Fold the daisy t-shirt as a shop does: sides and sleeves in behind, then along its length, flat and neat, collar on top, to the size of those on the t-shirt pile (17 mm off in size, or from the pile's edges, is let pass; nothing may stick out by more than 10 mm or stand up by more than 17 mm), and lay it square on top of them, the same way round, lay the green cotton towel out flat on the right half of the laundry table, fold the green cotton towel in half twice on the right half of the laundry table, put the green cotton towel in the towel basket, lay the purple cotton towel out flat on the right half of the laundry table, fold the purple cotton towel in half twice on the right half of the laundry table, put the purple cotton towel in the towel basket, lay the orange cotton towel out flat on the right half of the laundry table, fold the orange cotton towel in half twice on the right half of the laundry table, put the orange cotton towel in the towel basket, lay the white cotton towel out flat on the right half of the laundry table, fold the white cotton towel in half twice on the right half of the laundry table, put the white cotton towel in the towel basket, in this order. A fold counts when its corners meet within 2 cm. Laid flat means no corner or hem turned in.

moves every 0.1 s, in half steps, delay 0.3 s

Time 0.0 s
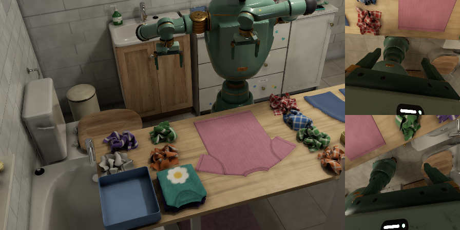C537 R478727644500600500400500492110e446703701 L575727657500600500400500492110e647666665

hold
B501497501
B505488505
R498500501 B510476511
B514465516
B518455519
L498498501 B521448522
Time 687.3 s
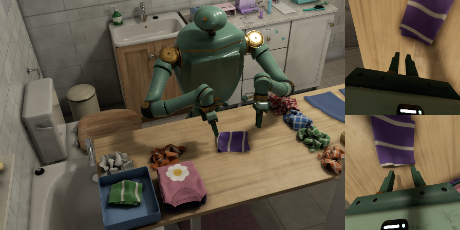C537 R531788584522596482510479403044e452761604 L582783582491593463498537593014e630772647

L458542460512506499497
L465542464512506499500
L473538470510506499497
L481534478506504500500
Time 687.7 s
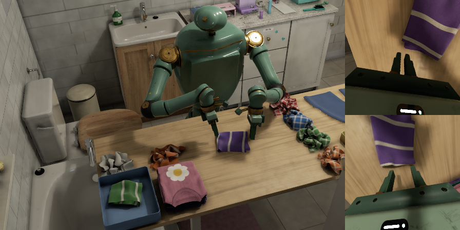C537 R531788584522596482510479403044e452761604 L573793572491596473502527596005e617772640

L489528484
L493522491
L496516495
hold
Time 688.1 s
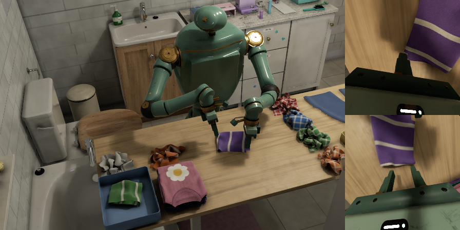C537 R531788584522596482510479403044e452761604 L568801566491598481506520598000e608770636

L500502500
hold
hold
L498502501
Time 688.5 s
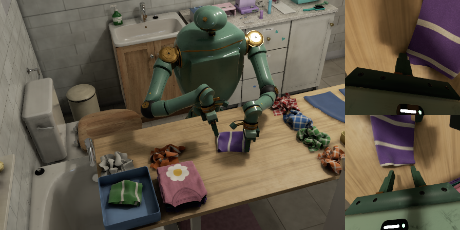C537 R531788584522596482510479403044e452761604 L567804565490598480505521598000e606771636

L498504501
L499508504
L500510506500502500500
L499508504
L500506500
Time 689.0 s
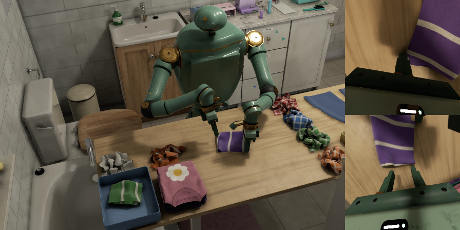C537 R531788584522596482510479403044e452761604 L567804565490597480505521598000e606771637

L502504501
L507502502
L511504503
L515504502
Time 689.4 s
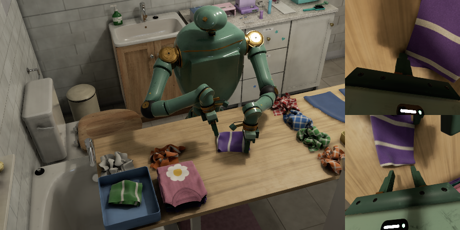C537 R531788584522596482510479403044e452761604 L567806566490597480506521598000e606772637

L518504503
L518502503
L518504503
L518504503e504510507
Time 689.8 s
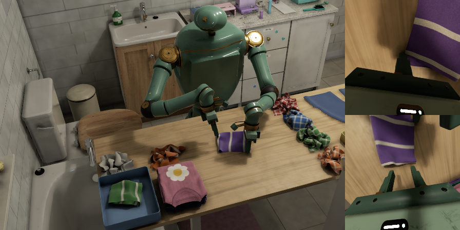C537 R531788584522596482510479403044e452761604 L568807566490597480506521598000e608773638

L516504506e504510507
L512504507
L510504506
L507504504
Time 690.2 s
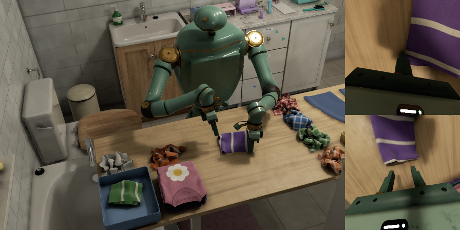C537 R531788584522596482510479403044e452761604 L572807566490597480506521598000e610774639

hold
L503506503
hold
hold
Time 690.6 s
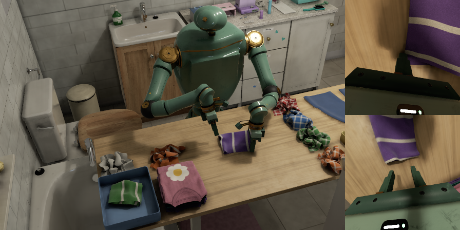C537 R531788584522596482510479403044e452761604 L574807567490597480506521598000e611775640

R497510490505498495540
R497522480509498489540
R494528472512498482537e485542529
R494530471515498479500
R497530474516500477500
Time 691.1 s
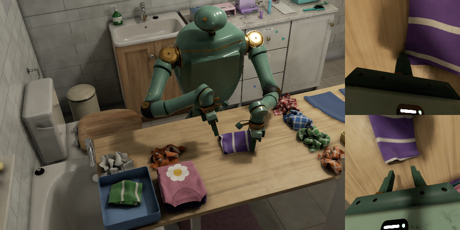C537 R531789584524596483511480403059e451762605 L574807567490597480506521598000e611775640

R500528477514500477500
R506528484513498480500
R511530489514498482500
R521528494512500484500
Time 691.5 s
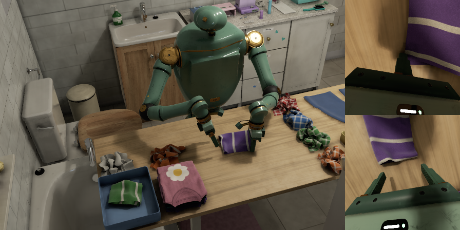C537 R530795578538592494510490401096e448770611 L574807567490597480506521598000e611775640

R530524496509500487500
R531518498504500491500
R530510502503502495500
R526502503
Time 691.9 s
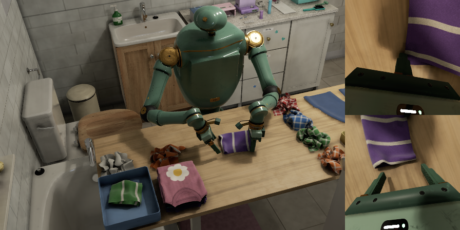C537 R532802575550586504510498401096e449775614 L574807567490597480506521598000e611775640

R524500504500500500500
R518500503
R513498503
hold
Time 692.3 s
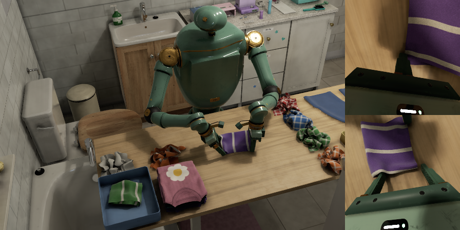C537 R539804575554584506509501400096e454778614 L574807567490597480506521598000e611775640

hold
R500500500
hold
hold
